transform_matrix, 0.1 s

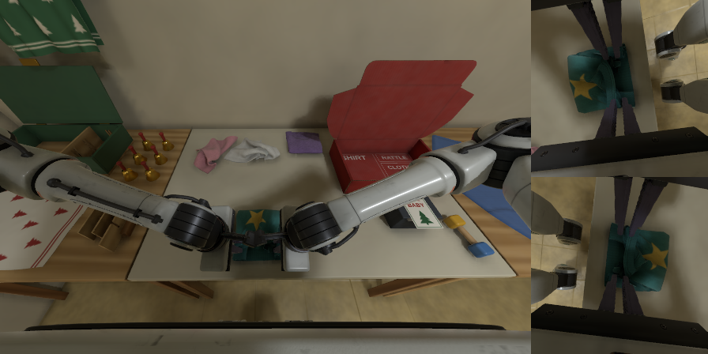R 323 -37 38, 21 16 -96, 98 -1 21, 13. L 323 79 38, 21 -14 -97, -98 1 -21, 13. Base. Head 0 50. Camera 147 0 551, 64 0 -77, 0 -100 0
right matrix: -0.024 0.977 0.211 0.323 0.987 -0.010 0.158 -0.037 0.157 0.212 -0.965 0.038; gripper: 0.013
left matrix: -0.042 -0.977 0.207 0.323 -0.990 0.012 -0.143 0.079 0.137 -0.211 -0.968 0.038; gripper: 0.013
base: 0.000 0.000 0.000
head: -0.001 0.871

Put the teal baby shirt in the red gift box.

right matrix: -0.021 0.981 0.194 0.322 0.987 -0.010 0.158 -0.036 0.157 0.195 -0.968 0.037
left matrix: -0.039 -0.981 0.190 0.322 -0.990 0.012 -0.143 0.079 0.138 -0.194 -0.971 0.038
head: -0.002 0.870
